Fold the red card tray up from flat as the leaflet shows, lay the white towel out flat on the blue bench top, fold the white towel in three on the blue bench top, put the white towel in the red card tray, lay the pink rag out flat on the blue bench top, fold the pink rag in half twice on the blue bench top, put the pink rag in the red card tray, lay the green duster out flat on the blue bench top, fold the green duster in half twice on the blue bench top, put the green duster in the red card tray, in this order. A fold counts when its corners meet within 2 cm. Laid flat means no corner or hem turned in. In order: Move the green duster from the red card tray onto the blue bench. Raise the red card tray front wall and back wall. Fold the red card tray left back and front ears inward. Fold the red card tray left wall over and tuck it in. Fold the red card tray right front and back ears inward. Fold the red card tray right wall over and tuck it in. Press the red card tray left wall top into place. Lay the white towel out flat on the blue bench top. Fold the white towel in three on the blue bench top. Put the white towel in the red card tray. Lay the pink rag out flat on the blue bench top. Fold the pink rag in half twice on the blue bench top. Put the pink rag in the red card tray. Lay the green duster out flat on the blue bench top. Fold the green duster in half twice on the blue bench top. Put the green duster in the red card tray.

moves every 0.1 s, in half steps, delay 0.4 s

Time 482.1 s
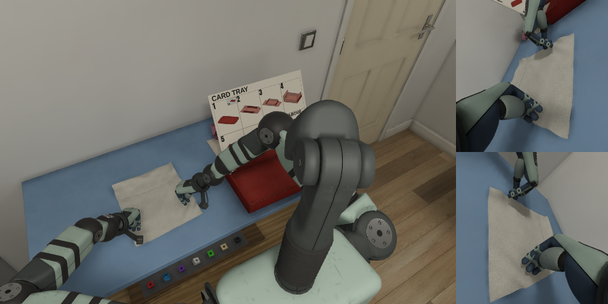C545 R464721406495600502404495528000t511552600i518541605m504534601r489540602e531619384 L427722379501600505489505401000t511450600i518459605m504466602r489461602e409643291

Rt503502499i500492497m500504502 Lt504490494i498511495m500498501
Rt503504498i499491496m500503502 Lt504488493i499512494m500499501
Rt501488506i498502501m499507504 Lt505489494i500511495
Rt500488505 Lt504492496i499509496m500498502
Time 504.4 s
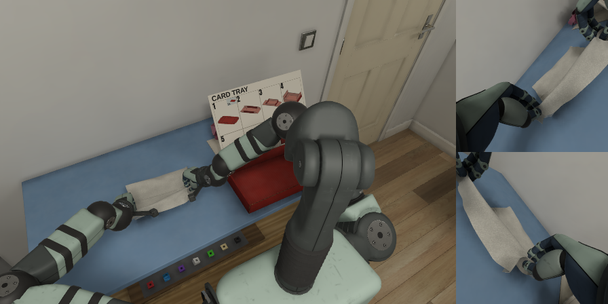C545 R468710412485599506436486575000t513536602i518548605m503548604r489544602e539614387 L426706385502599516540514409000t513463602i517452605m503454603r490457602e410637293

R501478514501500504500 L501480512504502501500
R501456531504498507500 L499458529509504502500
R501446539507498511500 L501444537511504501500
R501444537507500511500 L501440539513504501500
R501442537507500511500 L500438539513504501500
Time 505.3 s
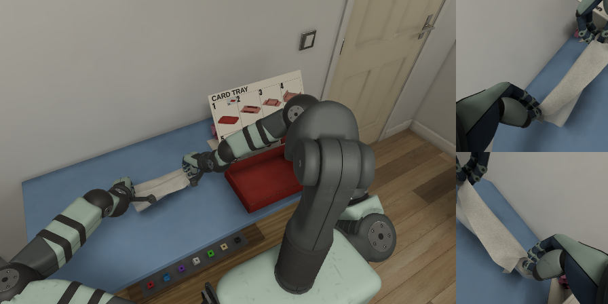C545 R467696422476597511437476574000t513536602i518548605m503548604r489544602e546609388 L425692395502597526536523410000t513463602i517452605m503454603r490457602e411633296

R500454533506500509500 L495452538511502501500
R500456533506500509500 L495452538511502503500
R498458533506498507500 L495452538509502504500
R499460535506498507500 L493452539509502502500
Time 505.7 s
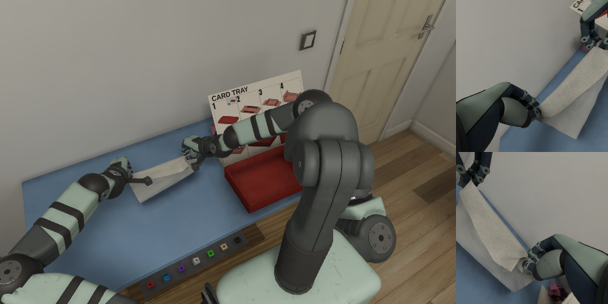C545 R466685430469594515438468572000t513536602i518548605m503548604r489544602e551606388 L424680404503594534533531411000t513463602i517452605m503454603r490457602e413630299

R498462533506500509500 L495454538509504502500
R497462536506500509500 L495456536511504501500
R495460536506500507500 L492456535511502501500
R495458536506500507500 L492456535509502502500
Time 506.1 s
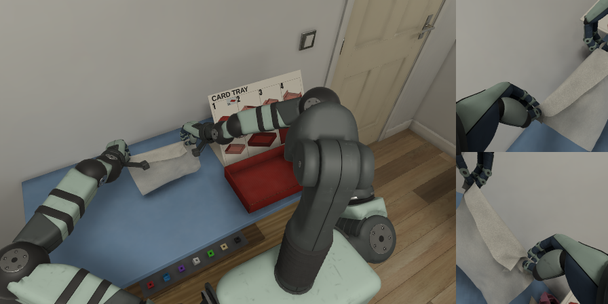C545 R465676438464591519439461570000t513536602i518548605m503548604r489544602e554605388 L422669413502592540531538413000t513463602i517452605m503454603r490457602e415627303

R495454536506500509500 L492454535509502502500
R494454541507500511500 L491452539513502501500
R492456543509500510500 L490450542515502502500
R490456544511502512500 L488452544516502504500
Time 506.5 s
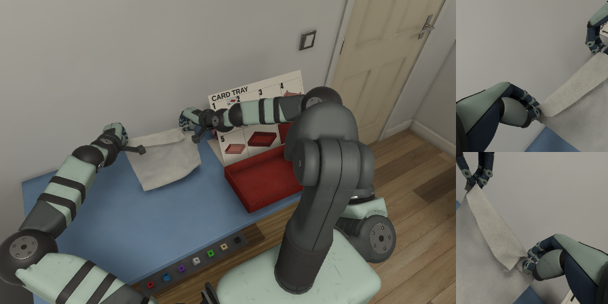C545 R463667447459588523442455568000t513536602i518548605m503548604r489544602e555606389 L420660422502589547529544415000t513463602i517452605m503454603r490457602e418625308

R489454540511502512500 L488454544515500502500e518508537
R487456540509502512500 L486452545517500502500
R487456538509500512500 L485452541515502502500
R492472525506500509500 L492468525509502502500
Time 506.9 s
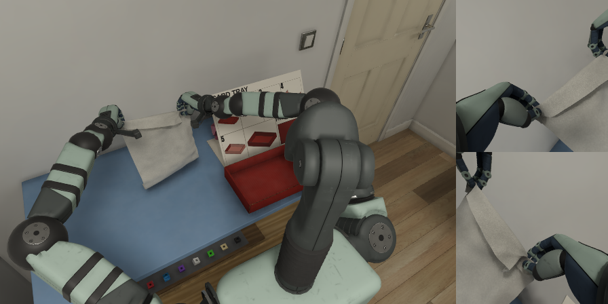C545 R460657457452583529446446565000t513536602i518548605m503548604r489544602e554608390 L417649432501583555526553419000t513463602i517452605m503454603r490457602e421623314

L500486508504500501500
L501496498
hold
hold
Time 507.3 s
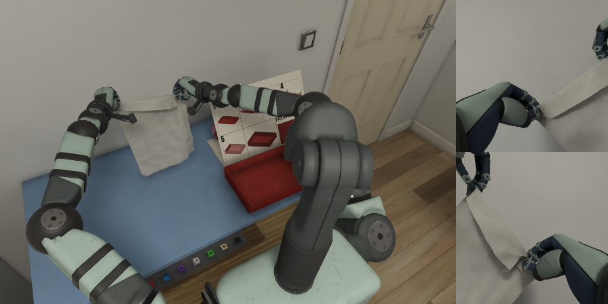C545 R457649465446577534451439562000t513536602i518548605m503548604r489544602e552611392 L414640441501578563525560424000t513463602i517452605m503454603r490457602e425624321

hold
hold
hold
R503500497
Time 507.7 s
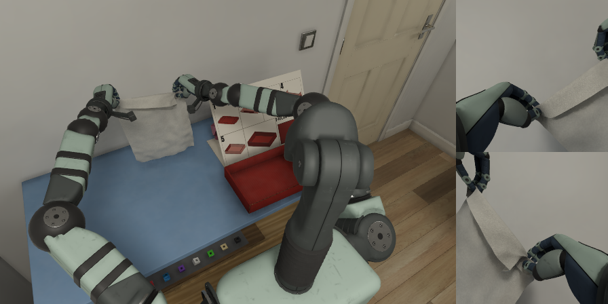C545 R457649465446577534451438562000t513536602i518548605m503548604r489544602e552611392 L414640441501577563525561425000t513463602i517452605m503454603r490457602e425624321

hold
hold
hold
L503498497
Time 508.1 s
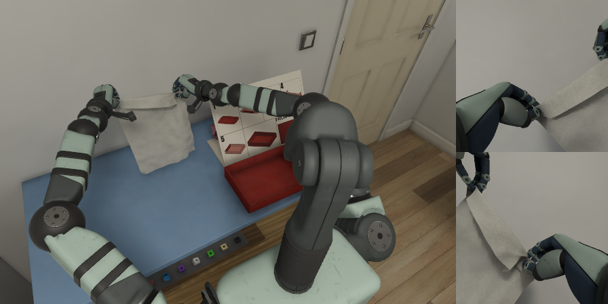C545 R457649465446577534451438562000t513536602i518548605m503548604r489544602e552612392 L414640441501578563525561425000t513463602i517452605m503454603r490457602e425624321

hold
hold
hold
hold
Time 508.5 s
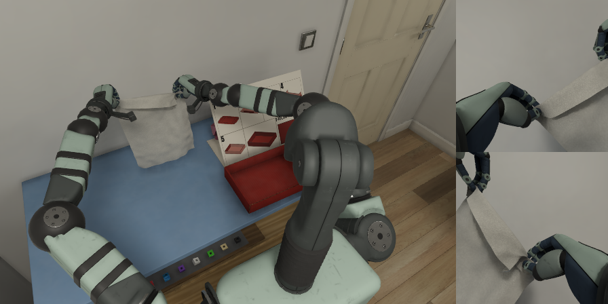C545 R457649465446577534451438562000t513536602i518548605m503548604r489544602e552612392 L414640441501578563525561425000t513463602i517452605m503454603r490457602e425624321

hold
hold
hold
hold
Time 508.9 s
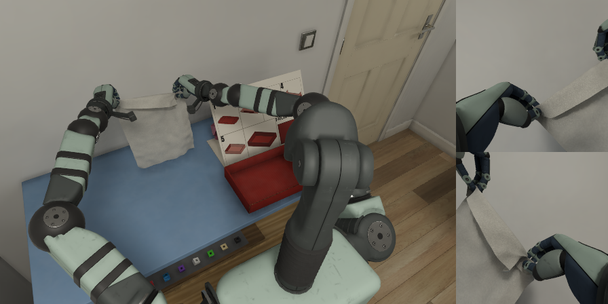C545 R457649465446577534451438562000t513536602i518548605m503548604r489544602e552612392 L414640441501578563525561425000t513463602i517452605m503454603r490457602e424624321

hold
hold
hold
hold
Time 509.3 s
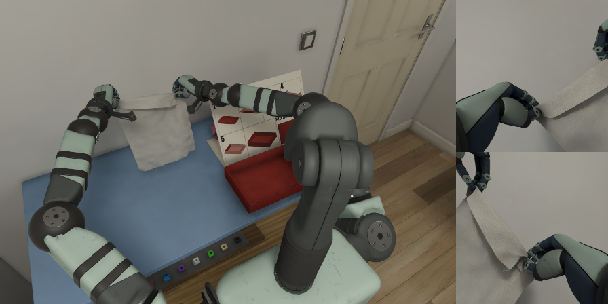C545 R457649465446577534451438562000t513536602i518548605m503548604r489544602e552612392 L414640441501577563525561425000t513463602i517452605m503454603r490457602e424624321

hold
hold
hold
hold
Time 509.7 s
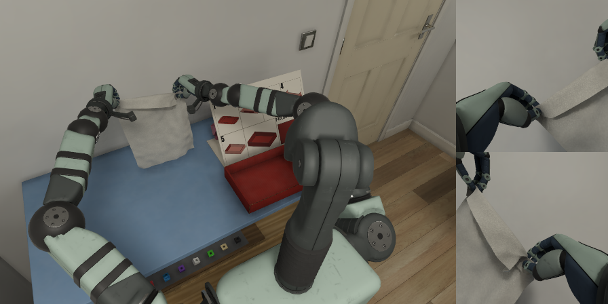C545 R457649465446577534451438562000t513536602i518548605m503548604r489544602e552612392 L414640441501578563525561425000t513463602i517452605m503454603r490457602e424624321

hold
hold
hold
R496514507 L495516505
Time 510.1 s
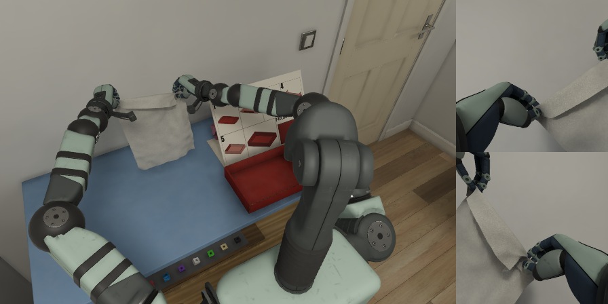C545 R457649465446577534451438562000t513536602i518548605m503548604r489544602e552612392 L414640441501578563525561425000t513463602i517452605m503454603r490457602e424624321

R488530517 L489532515
R488538517 L490542517
R492536510 L495542512
R501534498500500498500 L504536499498500500500
R509532485499500496500 L511530487496500499500
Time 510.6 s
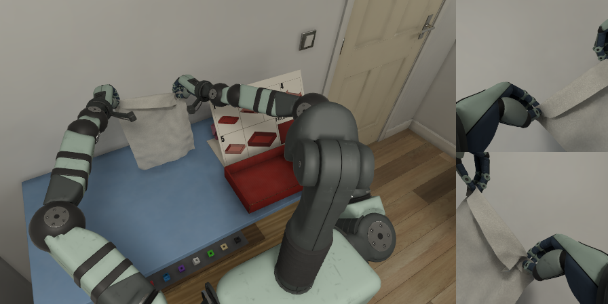C545 R456652466446577534451439562000t513536602i518548605m503548604r489544602e549615393 L413642442501577563525561425000t513463602i517452605m503454603r490457602e425626323

R513530476497502497500 L516532480496498499500
R514530474497502495500 L517534477494498500500
R514534474495502495500e508504506 L518536475494500500500
R516536473495500495500 L519536470494500500500
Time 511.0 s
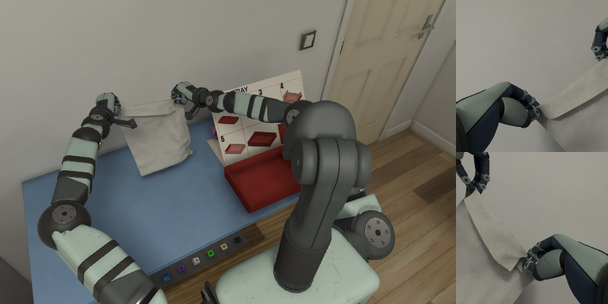C545 R454660468447578533450440562000t513536602i518548605m503548604r489544602e548619394 L412651444501578562525560424000t513463602i517452605m503454603r490457602e424629323

R519534470494500493500 L522536464492498500500e485512481
R522530466494500491500 L523532459489498499500
R523532459494500491500 L524534457489498499500
R522534457494500491500 L526534456489498499500
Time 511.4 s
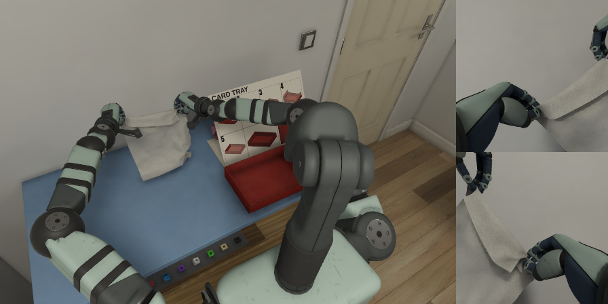C545 R457668463450581532449443564000t513536602i518548605m503548604r489544602e551618395 L416659439501581559526557422000t513463602i517452605m503454603r490457602e421630319

R521534460494500491500 L527536458487498499500
R522534464492500492500 L525536459487498499500
R524534463492502492500 L526536456489498499500
R523534459494502491500 L526534454489498499500
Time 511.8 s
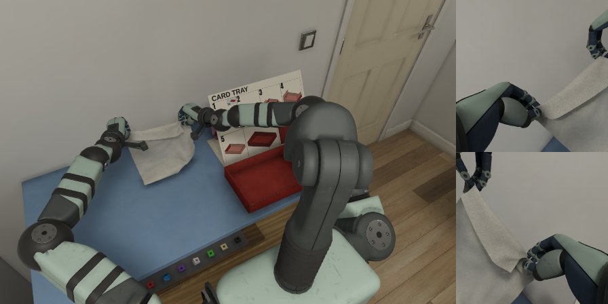C545 R461676455456585528445450567000t513536602i518548605m503548604r489544602e553615394 L420667430500585553528551418000t513463602i517452605m503454603r490457602e418631313

R522530457493500489500 L526534454487498499500
R521530460493500489500 L526534456487498499500
R520530464494500491500 L523532459489498499500e494508493
R518530465494500491500 L521530460489498499500
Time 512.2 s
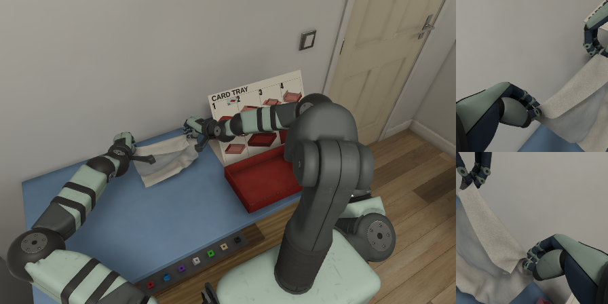C545 R466684447461589523443457570000t513536602i518548605m503548604r489544602e554612393 L426676421501589545530543415000t513463602i517452605m503454603r490457602e416631309

R518526465492500492500 L521532460487498499500
R519524462492500492500 L521532460487498499500
R522526464494500491500 L523530459489498499500
R524528463493500489500 L525530459489498499500
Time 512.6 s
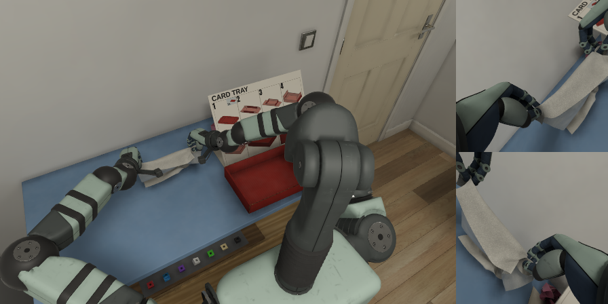C545 R470691438468593519440464572000t513536602i518548605m503548604r489544602e554611392 L430684411501593538532535412000t513463602i517452605m503454603r490457602e414632306

R524530463493500489500 L523532459487498499500
R522530464494500491500 L525532461487500499500
R522530464494500491500 L525532461489500499500e499510502
R522528464494500491500 L525534461489498499500
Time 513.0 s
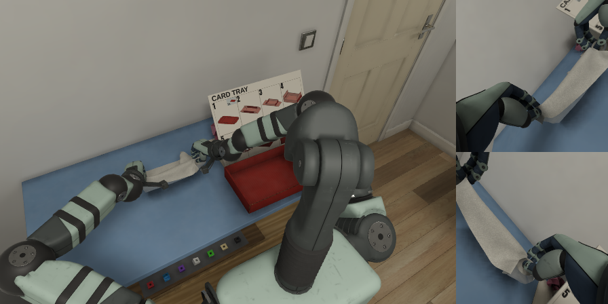C545 R475697430474596514438473574000t513536602i518548605m503548604r489544602e554610392 L435691402501596529533527410000t513463602i517452605m503454603r490457602e414632304

R520526464494500491500 L525534461487498499500
R520526464493500489500 L524532463487498499500
R522526466493500489500 L524532463487498499500
R522524466493500489500 L524532463487498499500
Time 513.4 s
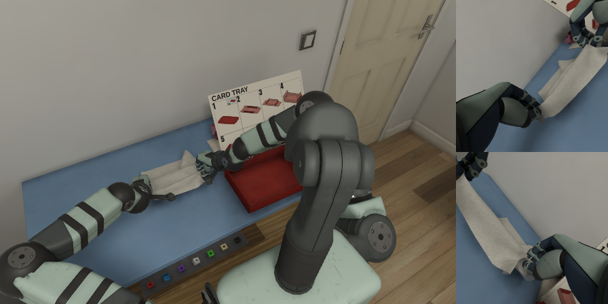C545 R479704422481598509436481575000t513536602i518548605m503548604r489544602e552610391 L440699393502598521534519408000t513463602i517452605m503454603r490457602e414633304

R522526466493500489500 L522532464487500499500
R522526466494500491500 L520532466487500499500
R519524468494500491500 L517534471488498501500
R514522474493500489500e490512502 L517534477490498500500e505516519
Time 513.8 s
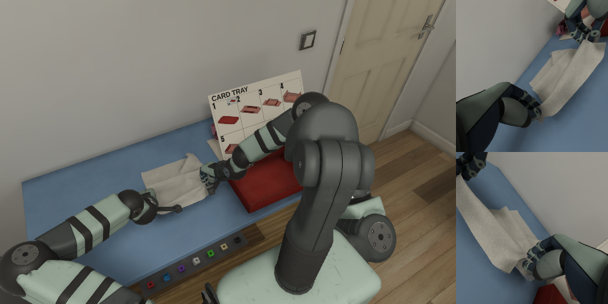C545 R484710415489599504435489575000t513536602i518548605m503548604r489544602e550610390 L444706385503599512536510407000t513463602i517452605m503454603r490457602e414633307

R510522483496500491500 L513530484492498500500
R506522490499500494500 L508528492492498500500
R501520498499500496500 L503526497494498501500
R498520500499500494500 L502526501496500501500
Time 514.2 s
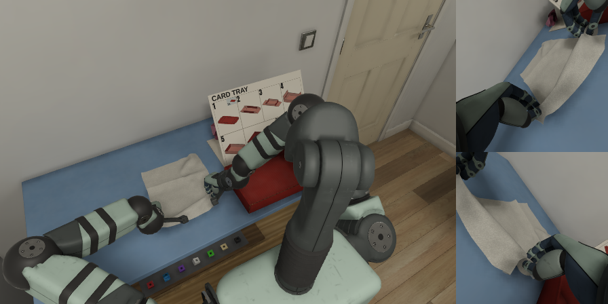C545 R488716407496600499435498576000t513536602i518548605m503548604r489544602e547611390 L448714378503600503537502407000t513463602i517452605m503454603r490457602e415635310

R500520502499500494500 L500524502494500501500
R502516500499500496500 L499522502494498501500
R504510499 L500512502
L502504500
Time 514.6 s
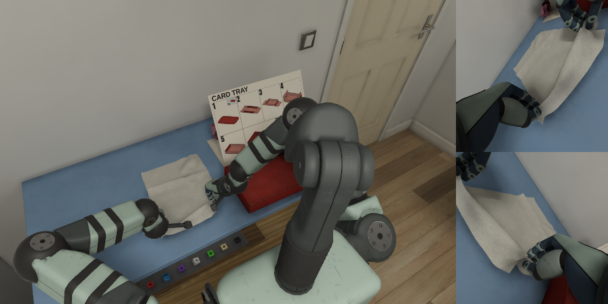C545 R489721406501600497435503576000t513536602i518548605m503548604r489544602e544615390 L449720377503600498538497407000t513463602i517452605m503454603r490457602e416637314

hold
hold
hold
hold
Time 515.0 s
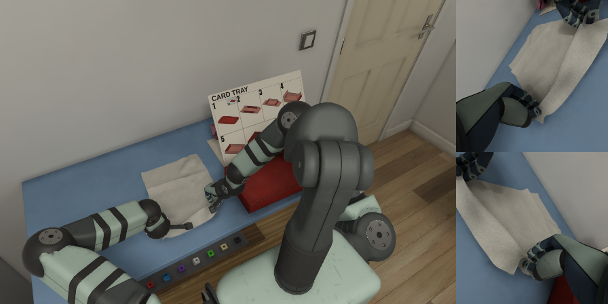C545 R489724406504600497435505576000t513536602i518548605m503548604r489544602e543616390 L449724377502600495538494408000t513463602i517452605m503454603r490457602e417639316

R500498500
hold
hold
hold
R503504497505500505500 L503502497507500502500
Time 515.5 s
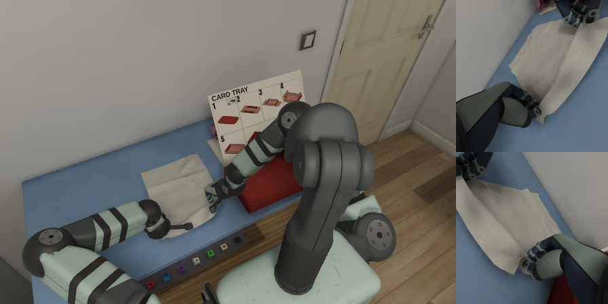C545 R489724406503600497435505576000t513536602i518548605m503548604r489544602e543616390 L449724377502600495538494408000t513463602i517452605m503454603r490457602e417639316

R503508497510500508500 L503506497512500505500
R504512499511500510500 L503510497514500507500
R504512499511500510500 L505510497514500507500t502487495
R506506499508500506500i499490497 L505504495509500504500t501492497i500508497m500501500r500499500
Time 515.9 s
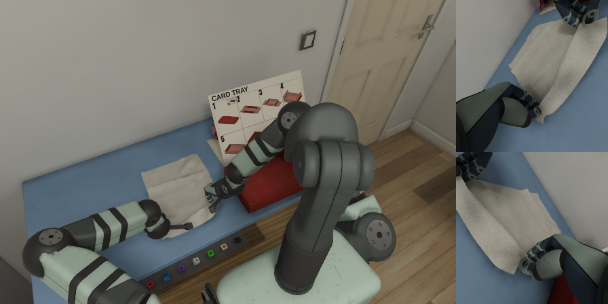C545 R488724406502600498435503576000t513536602i518548605m503548604r489544602e543617390 L449725377502600497538497408000t513463602i517452605m503454603r490457602e417639315

R506502499t501511496 L505500495t500501501i500502499m500498501r500495500
R505500497t501507498i500493498m501498499r500501500 L503502495t499509502i501498500m500495501r500492500
R505500497t500499500i500499499m501501500r500505500 Lm500496501r500494500
Rt500491502i500505500m500505501r501507500 L501500496t499513502i500495500m500494501r500494500
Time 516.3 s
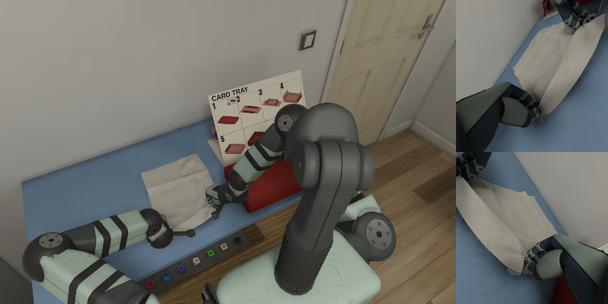C545 R488726406496600506435493576000t513536602i518548605m503548604r489544602e541619391 L449726377498600506539507408000t513463602i517452605m503454604r490457602e416642314

R503500497t500492502i500503500m500502501 L502500493i500498500m500498500r500498500
R503500497t500489502i500506500m500505500r500506500 L502502493t500514501i500496500m500496500r500495500
R505500497i500502500m500502500r500503500 Lt500511501i500499500m500499500r500498500
R505500497t500487501i500505500m500505500r500505500 L505504495t500514501i500495500m500495500r500495500
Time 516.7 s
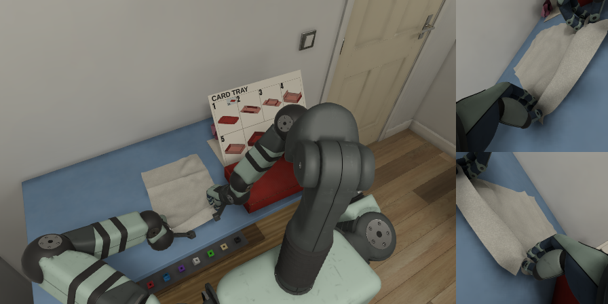C545 R489726406496600506435493576003t513534603i517548605m503549605r489548602e541619391 L449726377497600506539507408006t513468603i518450605m503449605r490449602e416642314

R505502495t499490501i500501500m500501500r500502500 L505502495i500497500m500497500r500497500
R505502495t499488501i500504500m500504500r500505500 L505504495t501514501i500494500m500494500r500495500
R505504495m500502500r500503500 L503504495i500497500m500497500r500497500
R507504494t500488500i500506500m500506500r500505500 L502504493t501513500i500495500m500495500r500495500
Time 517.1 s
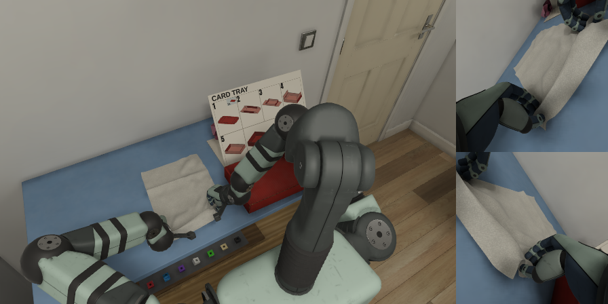C545 R490726406496600506435493576015t513526604i517553605m503554605r490554602e541619391 L449726376498600507539507408018t512476604i518446605m503446605r490445602e416642314

Rt500491500i500502500m500502500r500502500 L502504493m500497500r500497500
R507504496t500488500i500505500m500505500r500504500 L502504493t500513500i500494500m500494500r500494500
R507504496i500503500m500503500 L502504493t500510500i500497500m500497500r500497500
R507504494t500488500i500506500m500506500r500506500 L504504493t500511500i500494500m500494500r500494500
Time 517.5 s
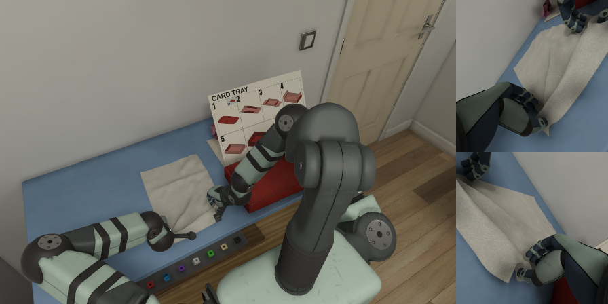C545 R490726405496600506435493576026t512519604i517558605m503557605r490558602e542619391 L450726375498600506539507408031t513485604i518441605m503441605r489440602e416641314

Rt500487500i500507500m500507500r500508500 Lt500510500i500495500m500495500r500495500
Rt500488500m500506500 L503506495t500508500
R503502497 L503504497t500505500
R503492497t500495500 L503494497t500503500
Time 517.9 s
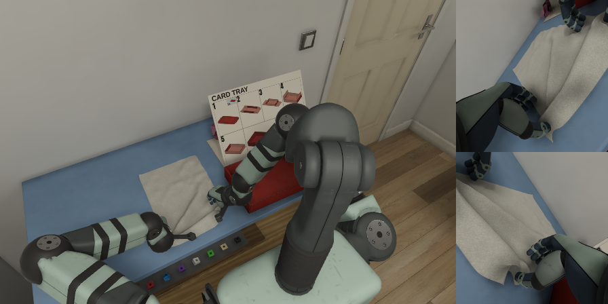C545 R491726405496600506435493576038t513511604i517563605m503562605r490563602e542618391 L450726375498600506539507408044t513492604i518436605m503435605r489435602e416641314

R502480500t500506501i500497500m500498500r500497500 L504482499t500501500e500494498
R502470500t501518500i500492500m500495499r500494500 L502472501t500497500
R505466497500500502500t501526498i500488499m500493499r500493500 L504466499t500493500
R509458494503496503500t500499500i500503500m500502500r500503500 L501456496502504501500t500493500
